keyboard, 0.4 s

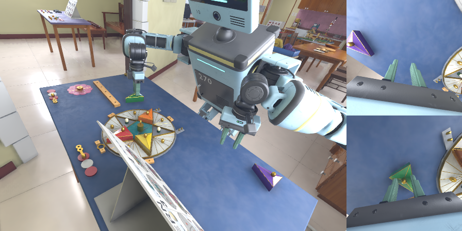R -136 444 797, 0 100 0, 41 0 -91, 34. L 247 386 415, 0 100 0, -93 0 36, 34. Base. Camera 495, 8 58 81, 99 -14 0

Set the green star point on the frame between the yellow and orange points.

R> x34
